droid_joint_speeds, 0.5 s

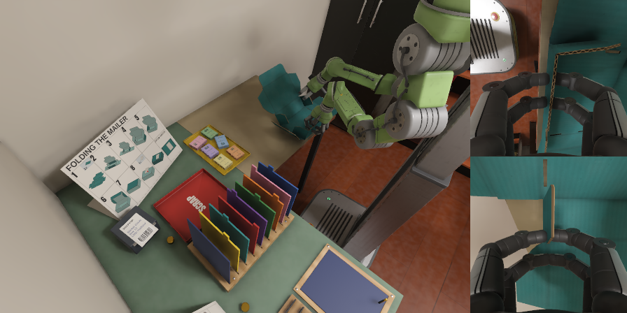R joints 1 -26 44 73 19 -72 -69, 523 -205 853, 50 -1 -87, 3 100 0, 0, tips 18 -8 130, 18 7 131, -18 6 129, -18 -5 130. L joints -44 -27 48 67 22 -98 -107, 356 -26 820, 18 0 -98, 98 -2 18, 0, tips 19 9 131, 18 -6 131, -18 -8 131, -18 7 130. Torso joints 818. Base. Camera 61 930 1680, 42 -50 -76, -76 -64 0

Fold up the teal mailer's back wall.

[-0.01, 0.00, -0.13, 0.00, -0.19, 0.37, -0.01, 1.00, 0.000, 0.000, 0.000, 0.000, 0.000, 0.000, 0.000, 0.000, 0.000, 0.000, 0.000, 0.000, 0.17, 0.26, -0.08, -0.19, 0.01, 0.04, -0.19, 1.00, 0.000, -0.001, -0.002, 0.002, -0.001, 0.002, 0.000, 0.000, 0.000, 0.002, 0.001, 0.003, 0.000, 0.000, 0.000, 0.000]
